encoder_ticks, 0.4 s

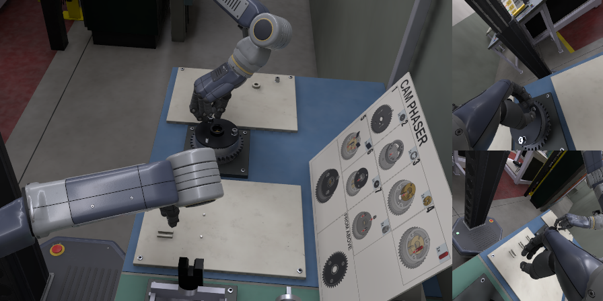R joints 68 68 -92 90 105 -87 -89, 388 -238 113, 0 0 -100, -34 94 0, 10, tips 15 35 125, 23 59 125, 6 60 125, -10 40 66, -21 39 60. L joints 19 73 -95 61 108 -96 -122, 433 86 77, 1 0 -100, 97 26 1, 12, tips 15 -33 125, 24 -60 125, 6 -61 125, -10 -42 63, -22 -40 57. Torso joints 705. Base. Camera 487 -793 802, -1 73 -69, 100 6 4
2817,2817,1007,3074,3238,1063,1041,10,15,35,125,23,59,125,6,60,125,-10,40,66,-21,39,60,2265,2876,964,2747,3279,950,659,12,15,-33,125,24,-60,125,6,-61,125,-10,-42,63,-22,-40,57,705,0,0,2048

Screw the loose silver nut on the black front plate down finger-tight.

2817,2818,1008,3075,3239,1062,1042,10,15,35,125,23,59,125,6,60,125,-10,40,65,-21,39,60,2500,2822,962,2963,3249,1241,1139,12,16,-33,125,24,-60,125,6,-60,125,-10,-40,65,-22,-40,59,704,0,0,2048
